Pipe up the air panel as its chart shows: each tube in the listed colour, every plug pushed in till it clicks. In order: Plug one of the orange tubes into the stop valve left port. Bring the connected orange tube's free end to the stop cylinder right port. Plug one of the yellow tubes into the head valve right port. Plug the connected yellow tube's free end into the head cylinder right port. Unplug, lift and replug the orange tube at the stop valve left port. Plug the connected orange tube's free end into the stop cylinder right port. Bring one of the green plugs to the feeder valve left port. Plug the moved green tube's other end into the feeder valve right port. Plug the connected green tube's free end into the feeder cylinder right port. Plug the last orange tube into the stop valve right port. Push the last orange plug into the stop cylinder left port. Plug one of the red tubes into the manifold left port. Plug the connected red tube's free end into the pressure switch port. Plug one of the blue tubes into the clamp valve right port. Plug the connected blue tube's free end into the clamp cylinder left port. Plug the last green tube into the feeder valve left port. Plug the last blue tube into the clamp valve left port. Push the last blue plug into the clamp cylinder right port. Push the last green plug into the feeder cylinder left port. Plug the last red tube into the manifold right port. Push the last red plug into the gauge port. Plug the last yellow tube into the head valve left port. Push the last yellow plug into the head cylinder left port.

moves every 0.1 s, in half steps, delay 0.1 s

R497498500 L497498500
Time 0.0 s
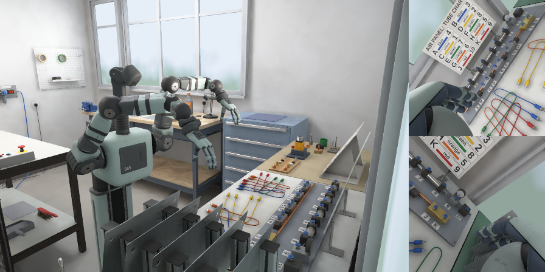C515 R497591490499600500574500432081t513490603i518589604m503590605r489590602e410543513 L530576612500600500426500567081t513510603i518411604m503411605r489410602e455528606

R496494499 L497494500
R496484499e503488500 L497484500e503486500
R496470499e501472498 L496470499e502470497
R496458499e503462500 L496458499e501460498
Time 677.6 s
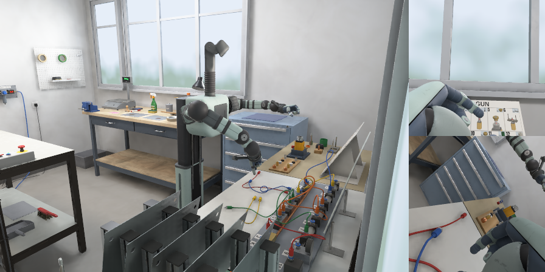C515 R560635584512597519533478592016t512519604i513560605m506536563r492534556e491553553 L642582694505541409412545516016t513481604i513440605m505464562r492467556e560578782

R490506513516530512500
R490506513516530512500
R490506513514532511500
R490508513514532511500
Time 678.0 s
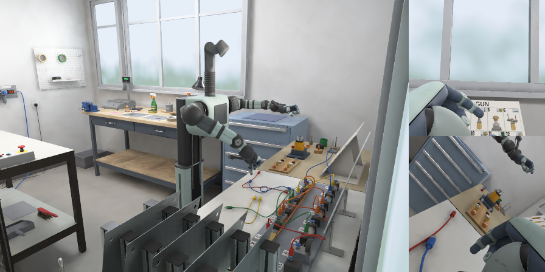C515 R558636587508595529559472576016t512519604i513560605m506536563r492534556e482559551 L642582694505541409412545516016t513481604i513440605m505464562r492467556e560578782

R490508513516530512500
R492508511516530512500
R492510511516530512500
R492510511516532512500
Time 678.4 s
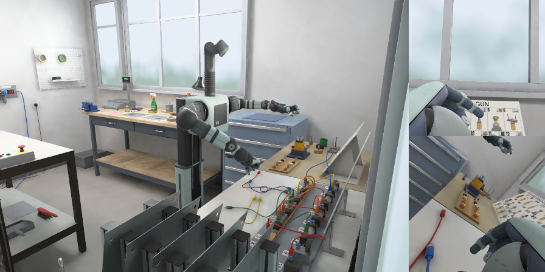C515 R557638590507593537575471559016t512519604i513560605m506536563r492534556e478562550 L642582694505541409412545516016t513481604i513440605m505464562r492467556e560578782

R492512511514532511500
R492512511514530511500
R491512508516530512500
R491514508516532512500e478524503
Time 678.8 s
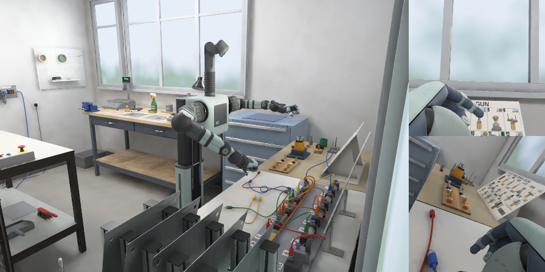C515 R556640593508588546589473536016t512519604i513560605m506536563r492534556e473566550 L642582694505541409412545516016t513481604i513440605m505464562r492467556e561578782

R491516508516532512500
R492516507514530511500
R494516505514530511500
R494516505516532512500
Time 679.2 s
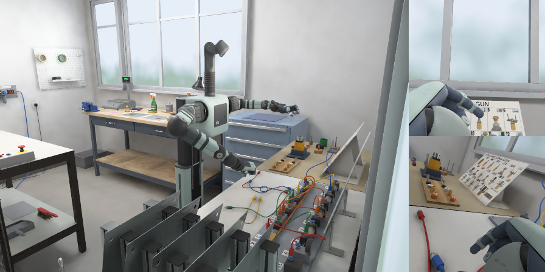C515 R554644595513583554598480508016t512519604i513560605m506536563r492534556e468570551 L642582694505541409412545516016t513481604i513440605m505464562r492467556e561578782

R494516505516532512500
R495518504514530511500
R495518504516530512500
R496518502516532512500
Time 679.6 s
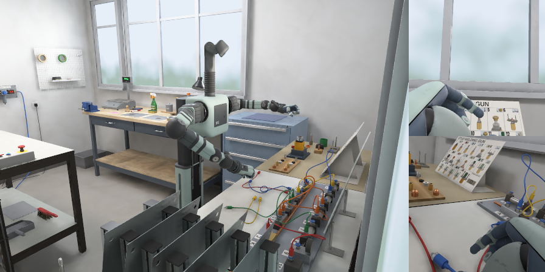C515 R554648596519578560598490483016t512519604i513559605m506536563r492534556e466573551 L642582694505541409412545516016t513481604i513440605m505464562r492467556e561578782

R497518500514532511500
R496518502514528511500
R497510500510516507500
R498502499503506502500
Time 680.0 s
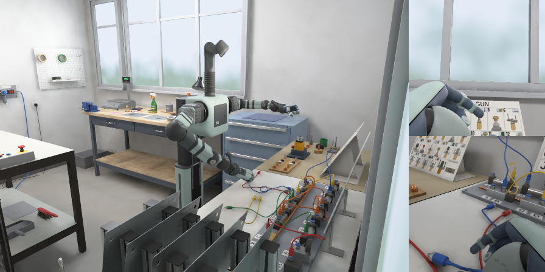C515 R554651596525573564593500463016t512519604i513559605m506536563r492534556e466575552 L642582694505541409412545516016t513481604i513440605m505464562r492467556e561578782

hold
hold
R510502520490500503500t500502500i500498500
R520506540484502505500
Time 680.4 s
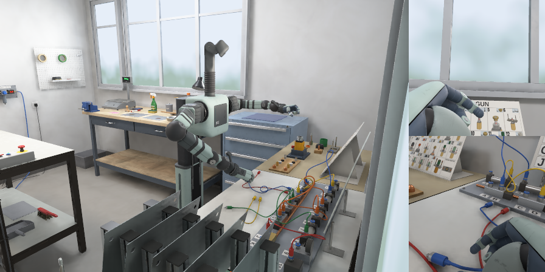C515 R554651596525574563593500463016t512519604i513559605m506536563r492534556e466575552 L642582694505541409412545516016t513481604i513440605m505464562r492467556e561578782

R523512545481502505500t501508499i501493499m500501498r500500499
R520518540482502507500t500502500i500498500m500501500r500501500
R511520526489500504500t500505499i500494499m500500499r500500499
R503518510t499498500i499502500m500500501r500500501
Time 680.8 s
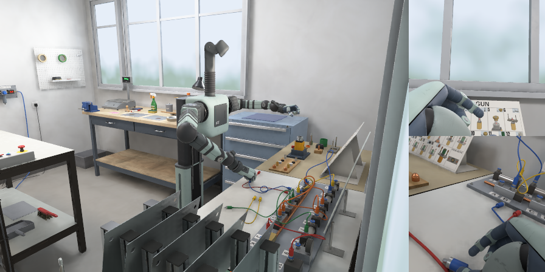C515 R559655605522583552592500462009t513524604i513555605m506537562r492534555e480577551 L643582694505541409412545516016t513481604i513440605m505464562r492467556e561578782

R503512500t500498500e504512501
R506506495t500497501
R509504494
R508504496
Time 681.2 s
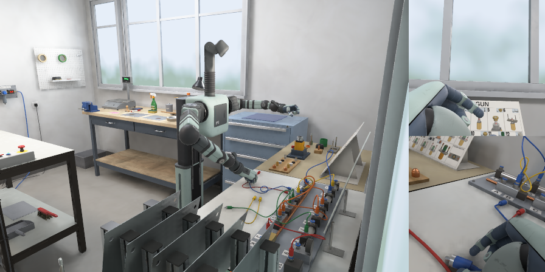C515 R561657604522583552592500462012t512522605i513556605m506537563r492534556e482579551 L642582694505541409412545516016t513481604i513440605m505464562r492467556e561578782

R504502498
hold
hold
hold
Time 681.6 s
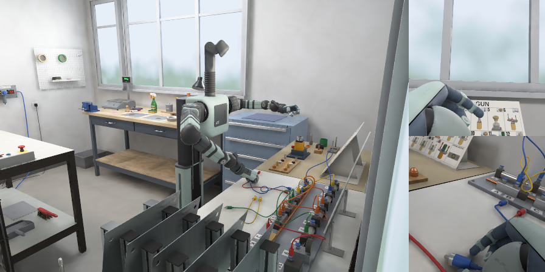C515 R562658604522583552593500462012t512522605i513557605m506537563r492534556e482579551 L642582694505541409412545516016t513481604i513440605m505464562r492467556e561578782

hold
hold
R498500503t500505500i500498501
R496502505t500506500i500496501
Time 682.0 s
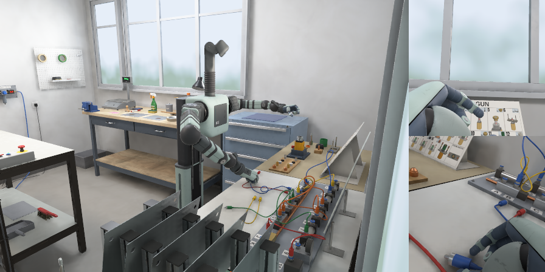C515 R562658604522583552592500462012t512522605i512557605m506537563r492534556e482579551 L642582694505541409412545516016t513481604i513440605m505464562r492467556e561578782

Rt500506500i500495500
Rt500506500i501493500
Rt500505500i501493500
Rt500502500i501495500
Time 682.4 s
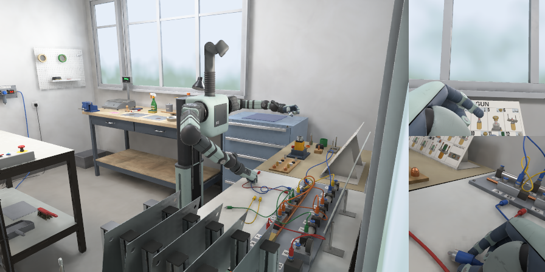C515 R561658605522583552592500462004t513528605i513551606m506537563r492534556e483579551 L642582694505541409412545516016t513481604i513440605m505464562r492467556e561578782

Rt500507497i501492497m500500499r500500499
Rt500513495i502487494m500500497r500500497
R497500500t500513496i502489496 L497498500
Rt500511497i501491497m500500497
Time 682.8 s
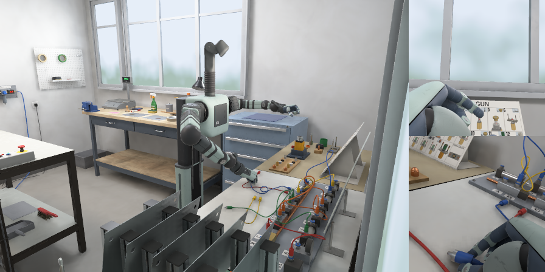C515 R561658605522583552593500462002t513529605i513549605m506537561r492534554e483579551 L642582694505541409412545516016t513481604i513440605m505464562r492467556e561578782

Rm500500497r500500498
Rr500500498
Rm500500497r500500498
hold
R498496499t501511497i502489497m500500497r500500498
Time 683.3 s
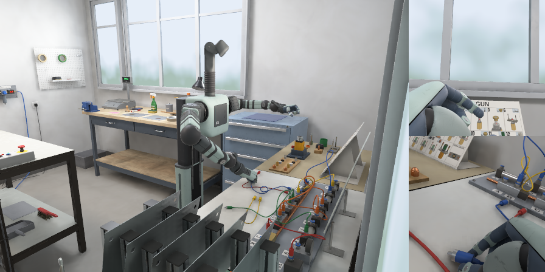C515 R561658605522583552592500462001t513529605i513550606m506537557r492534551e482579551 L642582694505541409412545516016t513481604i513440605m505464562r492467556e561578782

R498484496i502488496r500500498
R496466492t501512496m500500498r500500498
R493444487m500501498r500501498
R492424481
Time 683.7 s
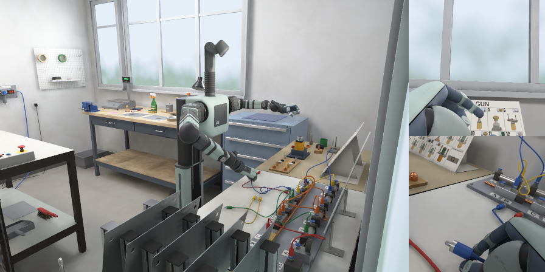C515 R561653603522583552592500462000t513535603i514543604m506537554r492534549e481577551 L642582694505541409412545516016t513481604i513440605m505464562r492467556e561578782

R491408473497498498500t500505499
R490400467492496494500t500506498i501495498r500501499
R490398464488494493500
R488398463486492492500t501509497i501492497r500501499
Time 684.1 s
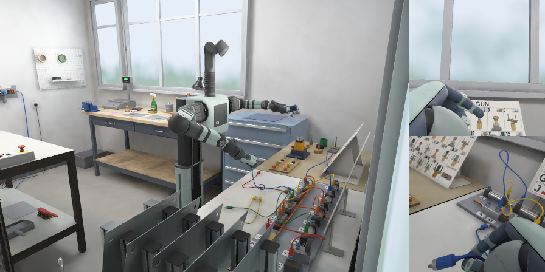C515 R559630596524585548593494464000t512536603i514543604m506538553r492536547e466564551 L642582694505541409412545516016t513481604i513440605m505464562r492467556e560578782

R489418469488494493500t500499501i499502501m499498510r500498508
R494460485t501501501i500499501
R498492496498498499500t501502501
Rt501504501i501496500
